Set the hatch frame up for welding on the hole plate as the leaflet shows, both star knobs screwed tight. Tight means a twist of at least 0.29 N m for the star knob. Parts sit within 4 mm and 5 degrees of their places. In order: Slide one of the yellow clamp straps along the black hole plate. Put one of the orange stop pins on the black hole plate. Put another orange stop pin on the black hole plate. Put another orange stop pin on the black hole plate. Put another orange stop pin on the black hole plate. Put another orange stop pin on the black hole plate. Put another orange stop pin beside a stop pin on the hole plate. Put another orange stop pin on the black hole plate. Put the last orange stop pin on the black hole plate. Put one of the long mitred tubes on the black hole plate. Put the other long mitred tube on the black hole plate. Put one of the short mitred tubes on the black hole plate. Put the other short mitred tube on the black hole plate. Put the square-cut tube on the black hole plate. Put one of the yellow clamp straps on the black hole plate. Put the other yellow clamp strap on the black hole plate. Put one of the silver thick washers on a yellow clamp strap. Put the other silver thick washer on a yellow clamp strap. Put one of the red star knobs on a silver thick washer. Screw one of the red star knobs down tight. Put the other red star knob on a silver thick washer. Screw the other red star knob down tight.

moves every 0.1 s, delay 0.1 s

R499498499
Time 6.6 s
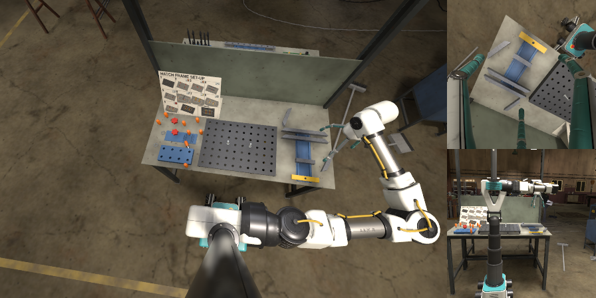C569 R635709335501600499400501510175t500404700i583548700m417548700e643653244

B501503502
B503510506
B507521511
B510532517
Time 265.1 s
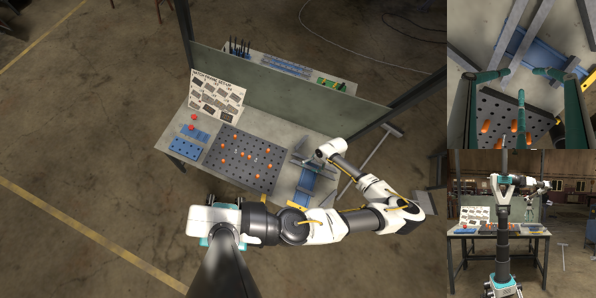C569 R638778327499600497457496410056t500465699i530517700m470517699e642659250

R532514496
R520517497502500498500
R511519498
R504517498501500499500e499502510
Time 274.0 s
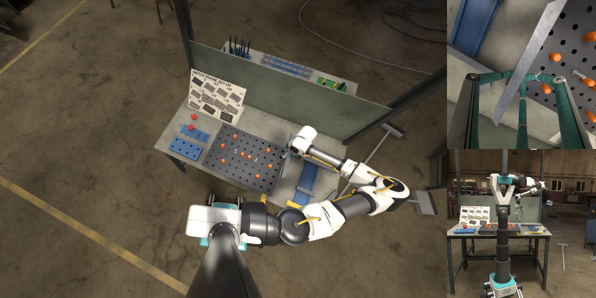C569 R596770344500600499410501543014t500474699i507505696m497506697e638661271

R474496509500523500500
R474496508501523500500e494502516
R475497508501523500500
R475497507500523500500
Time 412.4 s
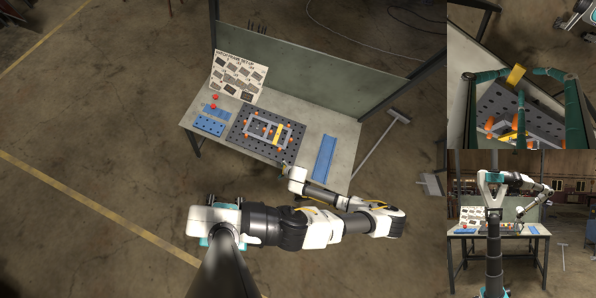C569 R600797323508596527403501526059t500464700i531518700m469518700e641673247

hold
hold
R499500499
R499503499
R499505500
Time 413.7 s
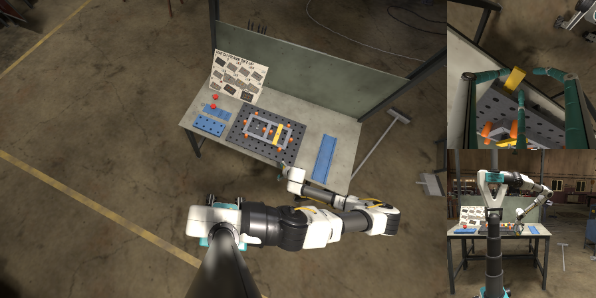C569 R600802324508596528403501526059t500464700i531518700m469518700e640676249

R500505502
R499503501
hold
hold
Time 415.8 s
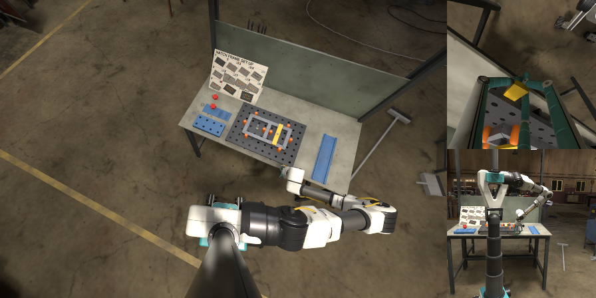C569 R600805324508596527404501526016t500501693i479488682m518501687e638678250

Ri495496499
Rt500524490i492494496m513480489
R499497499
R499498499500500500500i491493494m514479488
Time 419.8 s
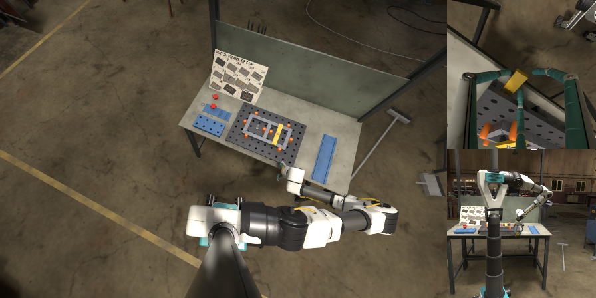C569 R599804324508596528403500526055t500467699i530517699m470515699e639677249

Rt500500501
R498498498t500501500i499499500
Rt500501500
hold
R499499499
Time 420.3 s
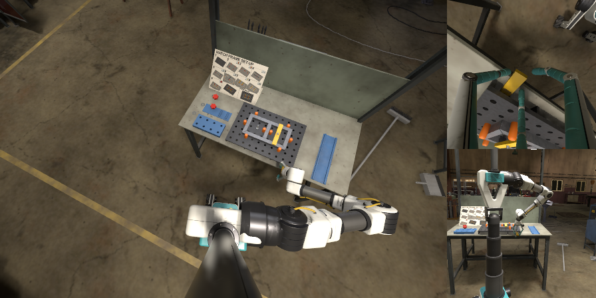C569 R599804324508596528403500526054t500467699i529516699m471517699e639677249

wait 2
R499499499499499500500
R500498499497497500500
R500498499495493500500t500502500i498499500m502498500
R501498500493490500500t500507498i491495498m509495498
R501498500491488500500t500501500i499500500m501499500
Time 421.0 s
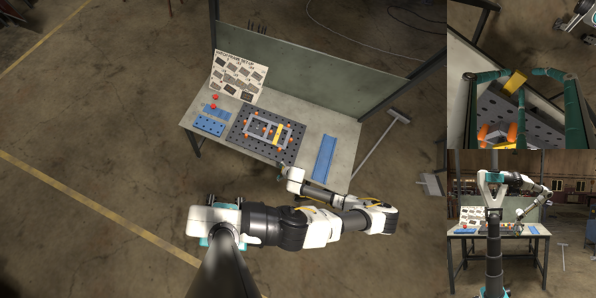C569 R599804324507596526403501523054t500467699i529516699m471517699e640677250

R502498499490487500500i501501501
R502497499490486501500t500497501m496502501
R502497499490486501500
R501497500490486501500t500503500i496498500m503498500
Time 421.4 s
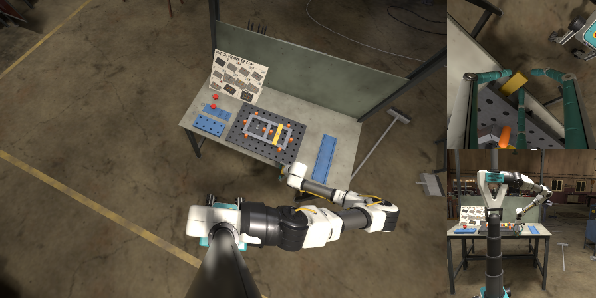C569 R600804323503599515400502507050t500468699i527516700m473516699e640675253

R501497500490486500500t500507499i490495498m509495499
R501498500491487500500t500502500i497498499m502499500
R500498500492489500500t500498500i503502500m498502500
R500499499494491500500t500496501i506503501m495503501
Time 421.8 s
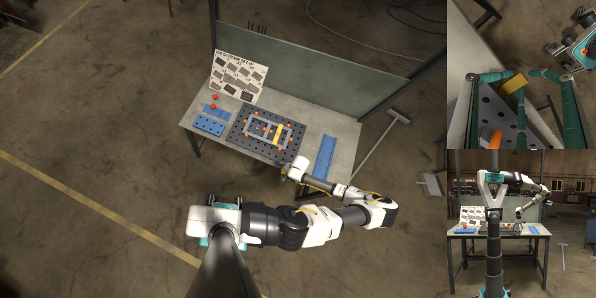C569 R600803322501600505400501491039t500473699i521512698m477513699e639675256

R499499500495493500500
hold
hold
hold
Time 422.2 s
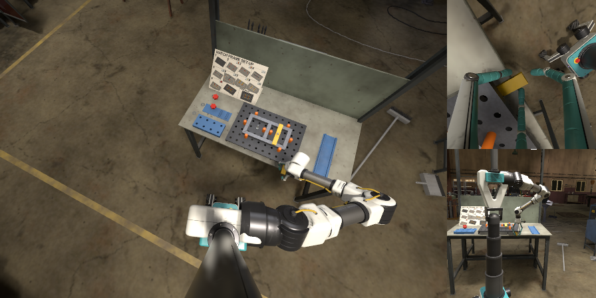C569 R600804322500600500401500484048t500469700i526515699m473516700e639676258

hold
Rt500503500i498499500m503498500
Rt500505500i496498500m504497500
R499498499t500505500m504497500
Rt500505500i496498500m504497500
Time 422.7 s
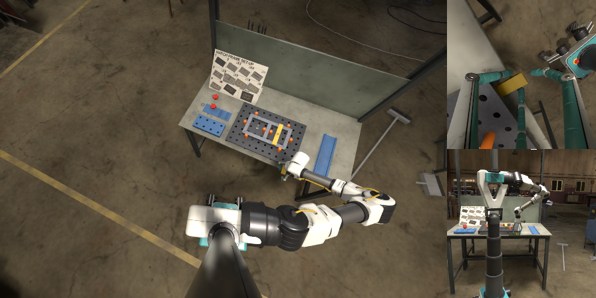C569 R600803322500600499401500483043t500472700i525514699m476514700e639676259

Rt500505500i496498500m505498500
Rt500505500i496498500m505498500
Rt500501500i496498500m501500500
R499499499i496498500
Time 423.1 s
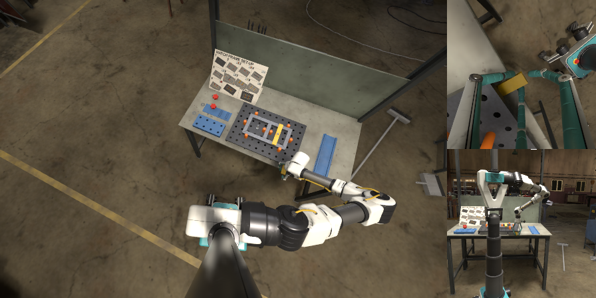C569 R600803322500600499401500483033t500477700i520511699m479512700e639676258

Ri496498500
Ri496498500
Ri497498500
Ri497498500
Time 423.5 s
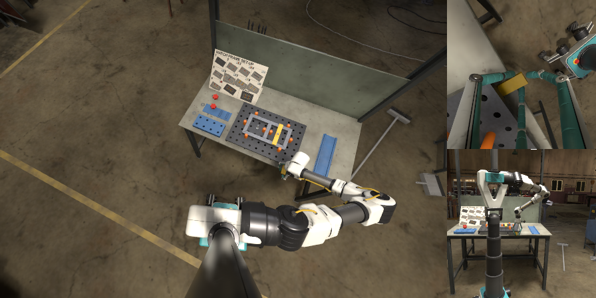C569 R600803322500600499401500483030t500477700i514509699m479513700e639676258

Ri497498501
Ri497498501
Ri496497500
Rt500502499i498498499m502498499
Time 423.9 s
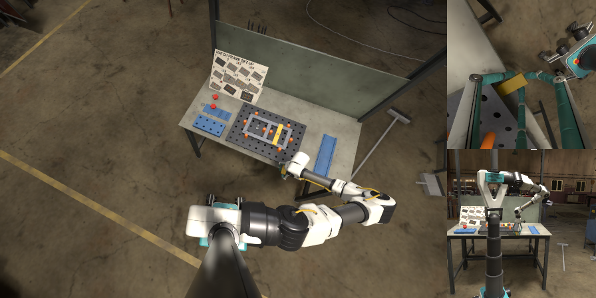C569 R600803322500600499401500483025t500478699i510506699m480512699e639676258

Rt500507498i492495496m509494497
Rt500512496i487493494m514491495
Rt500513497i485492494m516491495
R499498499500499500500t500512497m515491495
hold
R499497497500498500500m515490495
R499498496500498500500
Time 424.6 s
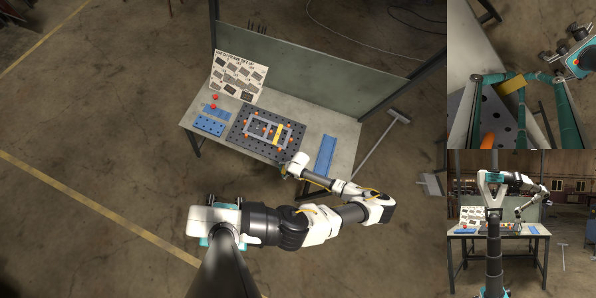C569 R600803322500600499402500482023t500480699i509506699m481512699e639676258

R499498494500497500500
R499498493500496500500
R499498493500496499500
R499497492500496499500
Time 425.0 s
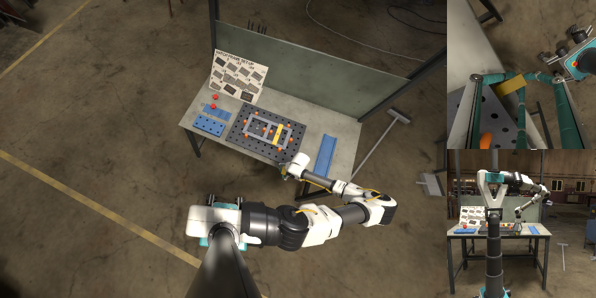C569 R600803320500600499402500479023t500480699i509506699m481512699e639675257

R499497491500496500500
R500497490500495500500
R500498490500495500500i489491495m515490495
R500498491500495500500
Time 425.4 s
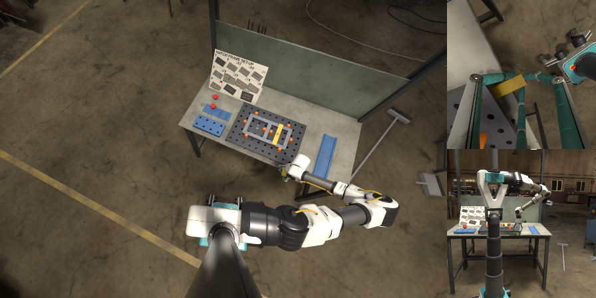C569 R601803318501600499403500474023t500479699i508506699m480512699e639675256

R499498491500496500500
R499498491500496500500
R499498491500496500500
R499499491500495500500
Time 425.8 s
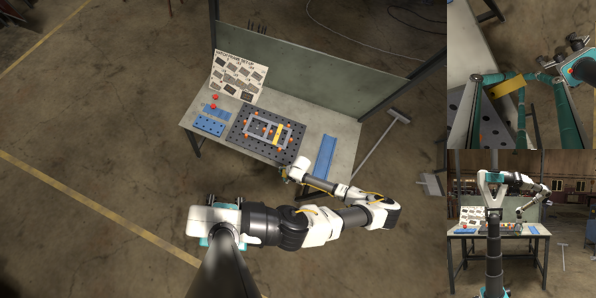C569 R601803315501600499405500470023t500479699i509506699m480512699e640674254

R500498491500495500500
R499498492500495500500
R499498492500495500500
R499498492500495500500
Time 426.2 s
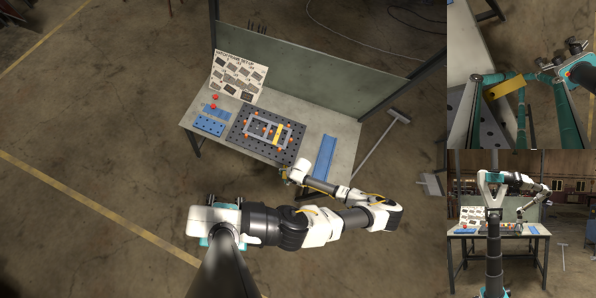C569 R601803312501600499407500464023t500479699i509506699m480512699e640673252

R500499493
R501499494500497500500t500513496i487491494m517489494
R501499495t500515495i485489493m519487493
Rt500511497i489492495m515490495
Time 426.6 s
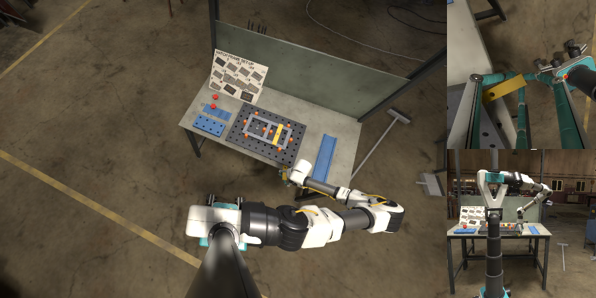C569 R601803311500600499408500461023t500479699i508506699m480511699e640672252

hold
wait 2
R499498498500499499500
R499499497500498499500
R500499496
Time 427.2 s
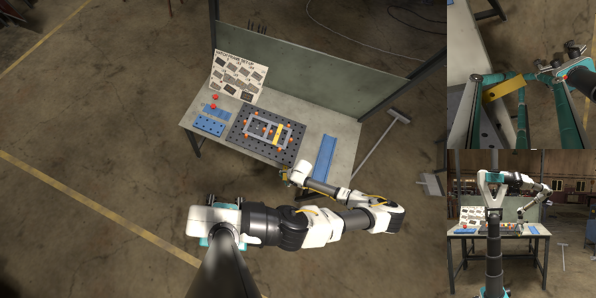C569 R602803310501600499408500460023t500479699i508506699m480512699e640672251

R501498496500497500500
R501498495500497500500
R501498495500497500500
R500498495
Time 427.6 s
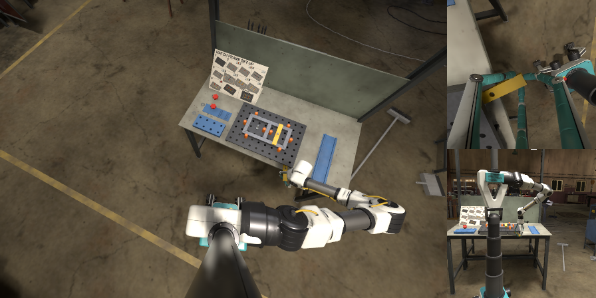C569 R602803309501600499410500457023t500479699i508506699m480511699e640671250

R499498496500498500500
hold
Ri490492496m515489495
hold
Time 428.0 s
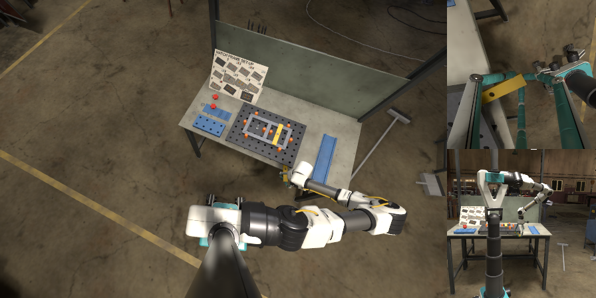C569 R602803308501600499410500456023t500479699i508506699m480511699e641671250

hold
Rt499508498i493494497m511493497
Rt500502499i498498499m503498499
Rt500499500i501500500m499500500
Rt500499500i501501500m499501500
Rt500499500i502501500m499501500
Rt500498500i502501500m498501500
Rt500494500i507504500m495503500
Rt500490500i515509500m492505500
Rt500493500i515508500m495503500
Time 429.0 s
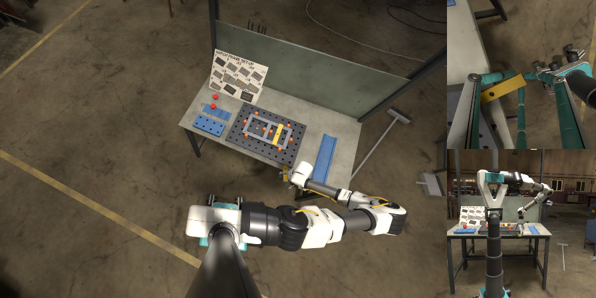C569 R602803308501600499411500455032t500475699i512508699m476513700e641671250

Rt500498500m499501500
hold
hold
hold
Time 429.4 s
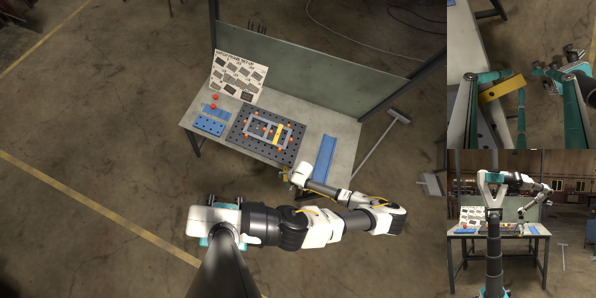C569 R602803308501600499411500455050t500469699i527516699m472516700e641671250

hold
Rt500499500i501500500
R499497500
R499494501
R499492501
R499492501500501500500
R499492501
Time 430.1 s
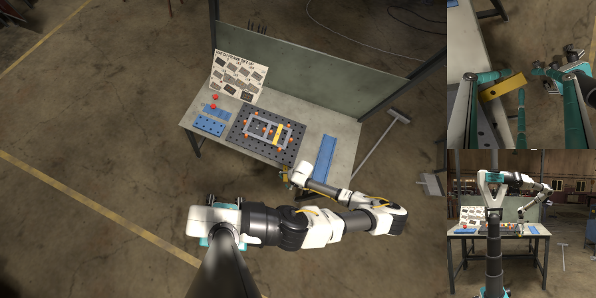C569 R602802309501600499411500455051t500468699i528516699m472516700e641671250

R499492501501502500500i501501500m499500500
R499493503501504500500
R499494504502506500500
R499495505502507500500
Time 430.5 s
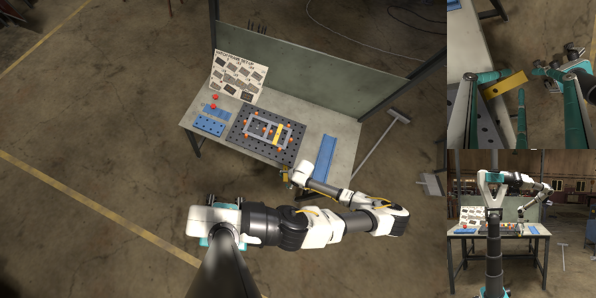C569 R602800310501600500409500458052t500468699i528516699m472516700e641670249

R499496506502508500500
R499497506502509500500
R498497506502509500500
R498498506502510500500
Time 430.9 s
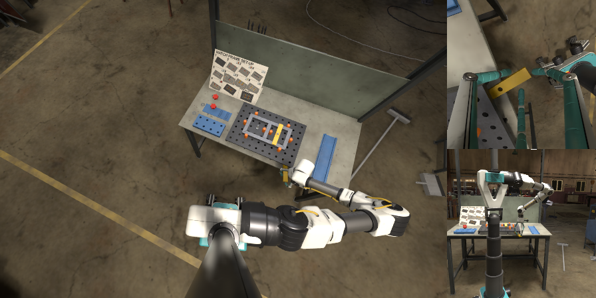C569 R602799312501600502406501467052t500468699i529517699m472516700e641670249

R498498506502510501500t500499500m499501500
R498499506503510501500
R498499507503510500500t500499500
R498498507503509500500
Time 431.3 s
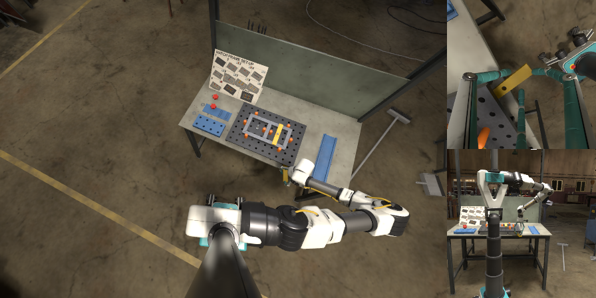C569 R602799315500600505402501479054t500467699i529517699m471517700e641670249

R498498507502509500500
R498498507502509500500
R498498506502510500500
R498498506503510500500
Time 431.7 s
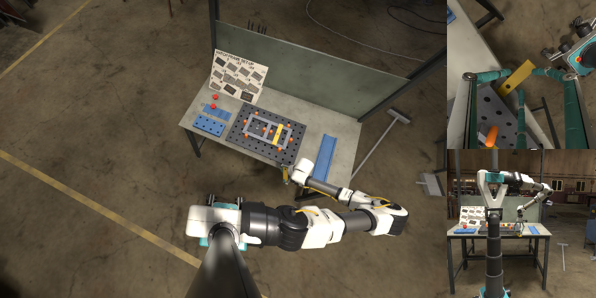C569 R602798317501600507401502489054t500467699i529517699m471517700e641671250

R497498506503510501500t500499500i501501500
R497498506503510501500
R498498506502510501500
R498498506502509500500
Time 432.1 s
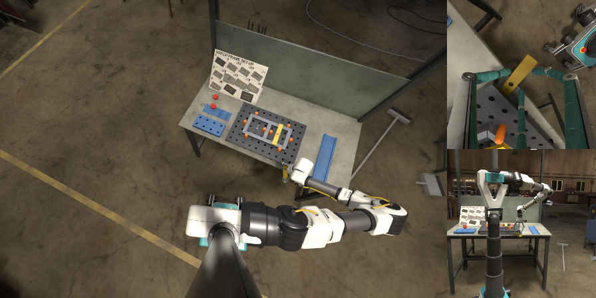C569 R602798320501600510400501499055t500466699i529517699m471517700e641671250

R498498506502509500500
R497499505502508500500
R498499504502506500500
hold
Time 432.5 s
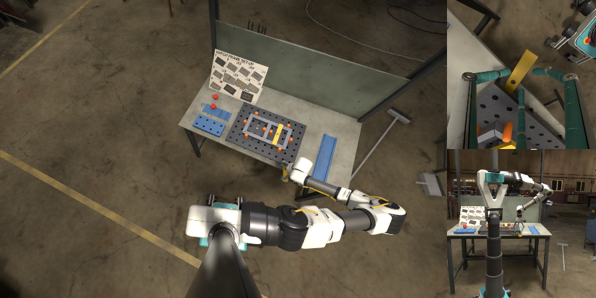C569 R602798322502599511400501509055t500466699i529517699m471517700e641672250

hold
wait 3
R499502499
R499504500
R499506500e499501505
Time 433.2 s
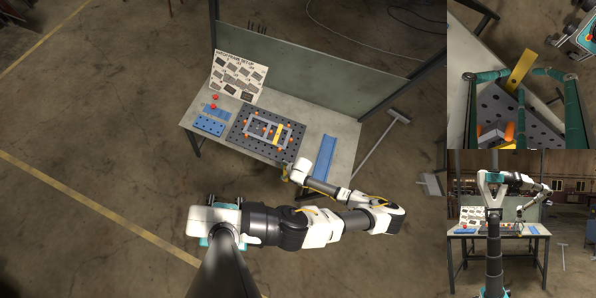C569 R602798322502599512401500511055t500466699i529517699m471517700e640672250

R499506501
R499506501
R499506500
R499506501
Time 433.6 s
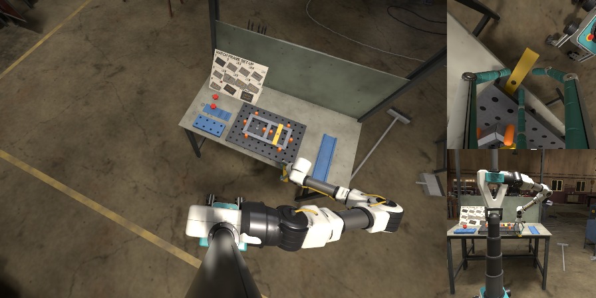C569 R602801323502599512401500511055t500466699i529517699m471517700e640673252

R499505500
R499503500
hold
hold
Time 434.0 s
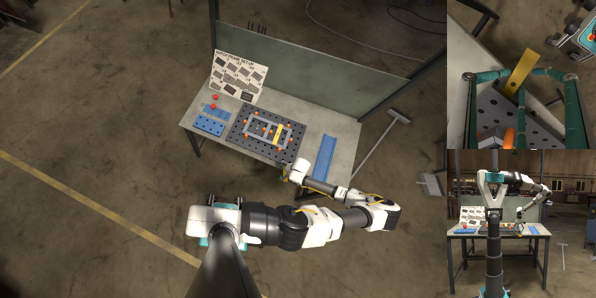C569 R602803323502599512401500511055t500466699i529517699m471517700e640674253

hold
R499499500
R499500500499500500500t500503500i498498500m503498500
Rt500505500i496497500m505497500
hold
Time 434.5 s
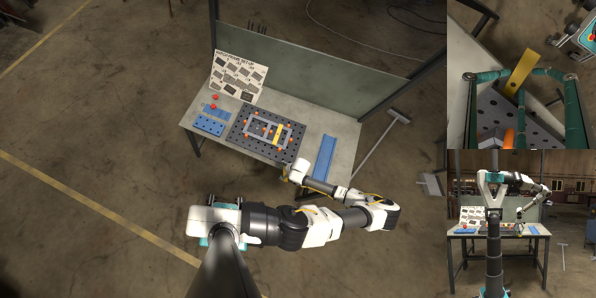C569 R602803323502599512401500511050t500469699i528516699m473515700e640675253

Rt500505500i496498500m505497500
Rt500499500i496498500m505497500
Rt500499500i496498500
Rt500499500i496498500m505497500
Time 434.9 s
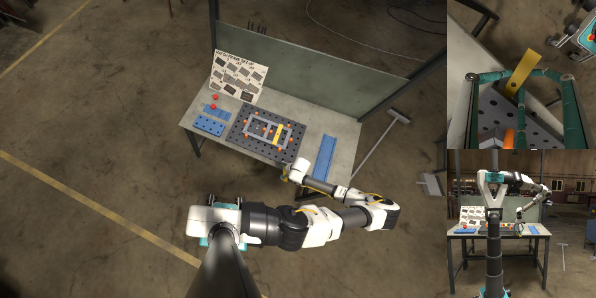C569 R602803324502599512401500511042t500470700i523513699m478513700e640675254

Ri496498500m505497500
Ri496497500
Ri496497500m501500500
Ri496497500
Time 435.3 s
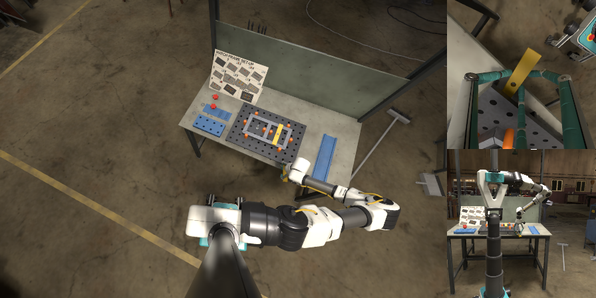C569 R602803324502599512401500511037t500470700i519511700m481511700e640675254

Ri495497500
Ri495497500
Rt500503499i497497499m504498499
Rt500509498i492494497m511494497
